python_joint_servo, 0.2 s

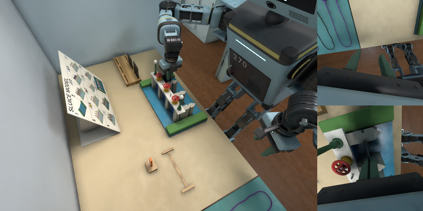R joints 112 49 -90 121 -93 89 -18, 426 -202 124, 1 1 -100, -100 0 -1, 3. L joints 119 74 -76 130 103 -103 -145, 363 328 232, -1 0 -100, -39 -92 1, 48. Torso joints 420. Base. Camera 789 382 757, -28 -54 -79, -90 44 1
right.servo_j([1.954, 0.861, -1.570, 2.111, -1.629, 1.546, -0.319])
right.gripper.move(0.003)
left.servo_j([2.072, 1.291, -1.328, 2.267, 1.790, -1.794, -2.535])
left.gripper.move(0.048)
torso.move(0.420)
base.move(0.000, 0.000, 0.000)

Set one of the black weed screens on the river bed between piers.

right.servo_j([1.951, 0.860, -1.572, 2.110, -1.636, 1.542, -0.319])
right.gripper.move(0.000)
left.servo_j([2.072, 1.290, -1.328, 2.266, 1.790, -1.794, -2.535])
